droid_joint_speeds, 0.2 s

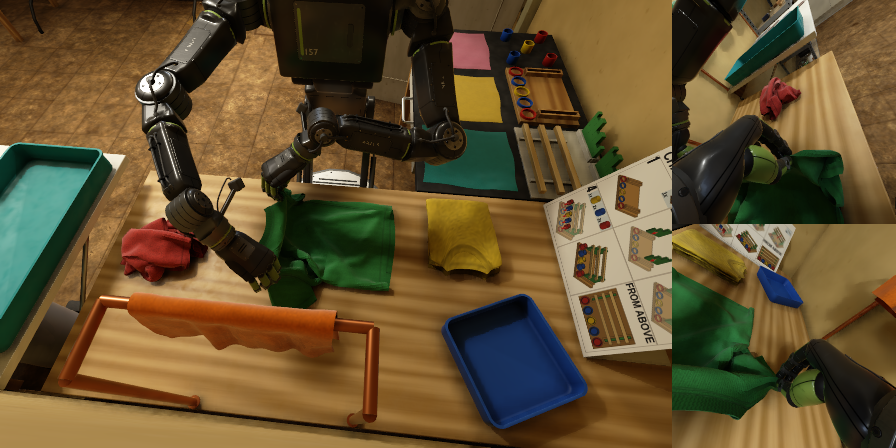R joints 78 25 -84 56 111 -51 -48, 629 -86 113, 4 11 -99, 40 91 11, 0, tips 16 46 121, 20 58 125, 4 54 124, -12 51 121, -28 53 109. L joints 57 16 -71 109 50 -67 17, 395 -103 114, 3 -7 -100, -40 91 -7, 0, tips 15 -44 122, 20 -57 125, 5 -55 125, -13 -51 122, -27 -54 109. Torso joints 431. Base. Camera 907 92 812, -51 -5 -86, -10 100 0

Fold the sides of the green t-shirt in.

[0.00, 0.02, 0.03, 0.05, 0.00, 0.05, 0.05, 1.00, 0.000, 0.000, 0.000, 0.000, 0.000, 0.000, 0.000, 0.000, 0.000, 0.000, 0.000, 0.000, 0.000, 0.000, 0.000, 0.00, 0.06, 0.04, 0.07, 0.00, -0.01, 0.02, 1.00, 0.000, 0.000, 0.000, 0.000, 0.000, 0.000, 0.000, 0.000, 0.000, 0.000, 0.009, 0.000, 0.000, 0.000, 0.000, 0.000, 0.000, 0.000, 0.00]
